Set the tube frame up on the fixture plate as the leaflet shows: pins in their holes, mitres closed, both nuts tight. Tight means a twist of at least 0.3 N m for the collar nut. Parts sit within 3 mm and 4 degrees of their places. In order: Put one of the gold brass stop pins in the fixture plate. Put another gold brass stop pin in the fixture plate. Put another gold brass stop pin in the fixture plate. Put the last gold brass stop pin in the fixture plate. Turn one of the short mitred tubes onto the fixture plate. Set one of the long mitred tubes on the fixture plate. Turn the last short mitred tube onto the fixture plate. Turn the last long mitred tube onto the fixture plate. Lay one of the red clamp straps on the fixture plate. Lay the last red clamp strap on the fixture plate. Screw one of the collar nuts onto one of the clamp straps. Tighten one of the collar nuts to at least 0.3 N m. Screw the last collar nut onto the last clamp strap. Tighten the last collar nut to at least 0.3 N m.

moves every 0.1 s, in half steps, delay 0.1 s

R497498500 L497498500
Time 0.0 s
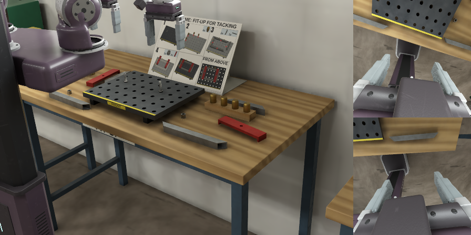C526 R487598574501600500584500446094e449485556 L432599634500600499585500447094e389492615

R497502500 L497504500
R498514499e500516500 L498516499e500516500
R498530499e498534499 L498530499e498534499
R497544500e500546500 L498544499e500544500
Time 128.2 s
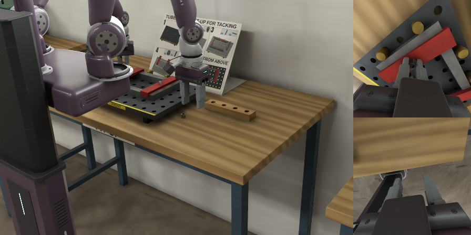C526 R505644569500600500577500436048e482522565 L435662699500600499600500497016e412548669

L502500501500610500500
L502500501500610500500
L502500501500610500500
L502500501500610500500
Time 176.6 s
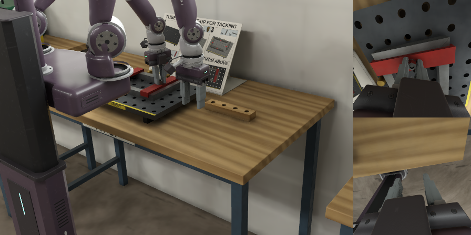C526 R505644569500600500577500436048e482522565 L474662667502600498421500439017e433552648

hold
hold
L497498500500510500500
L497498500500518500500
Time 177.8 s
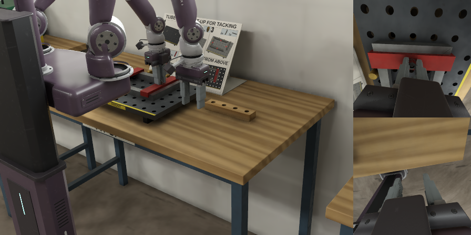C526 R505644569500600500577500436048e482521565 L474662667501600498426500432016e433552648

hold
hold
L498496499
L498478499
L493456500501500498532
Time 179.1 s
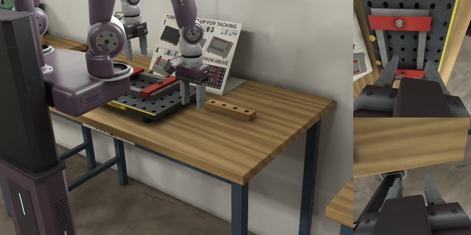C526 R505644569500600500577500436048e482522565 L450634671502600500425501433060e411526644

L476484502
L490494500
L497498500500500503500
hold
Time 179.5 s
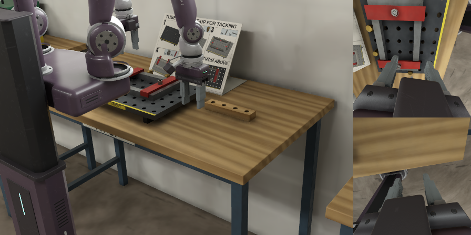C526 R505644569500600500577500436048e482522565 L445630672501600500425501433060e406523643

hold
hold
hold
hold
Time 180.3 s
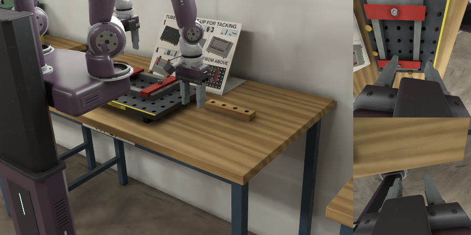C526 R505644569500600500577500436048e482522565 L445630672500600500425500433060e407523643

hold
hold
hold
hold
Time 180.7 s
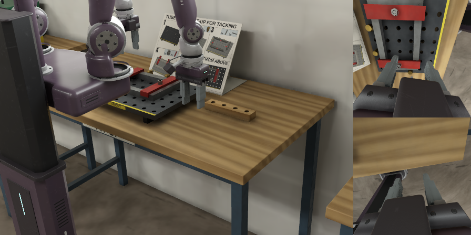C526 R505644569500600500577500436048e482522565 L445630672500600500425500433060e407523643

done
